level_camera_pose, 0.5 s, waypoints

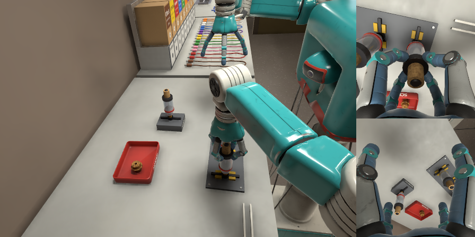R 129 308 726, 0 100 0, -16 0 -99, 126, tips 0 -73 123, 72 0 123, 0 72 123, -72 0 123. L 86 447 394, 1 100 0, 70 0 -71, 33, tips 0 23 122, 23 0 122, 0 -23 122, -23 0 122. Base. Camera 564, -6 63 78, 99 10 0
R532577432500600500484500401126t500500500i500500500m500500500r500500500 L521612348501600500570500429033t500500500i500500500m500500500r500500500 B500500500

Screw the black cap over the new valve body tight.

L521612349501600500563500422036t500502500i502500500m500498500r498500500
